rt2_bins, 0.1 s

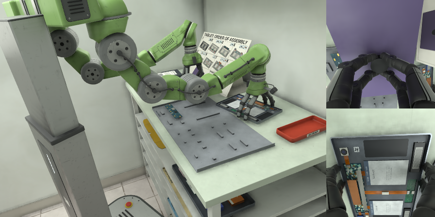R 595 -410 6, 0 0 -100, -98 21 0, 126, tips 18 -85 139, 18 87 138, -18 87 137, -18 -85 139. L 551 -103 104, 1 -7 -100, 85 -53 4, 4, tips 21 6 144, 18 -14 143, -18 -7 146, -18 3 146. Base. Camera -306 -848 540, 58 68 -45, 72 -68 -12

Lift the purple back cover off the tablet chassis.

0 127 127 128 127 128 124 0 129 126 128 128 131 128 128 130 128 128 125 128 128 128 128 128 128 128 255 128 128 128 128 128 128 128 128 128 128 128 128 128 128 128
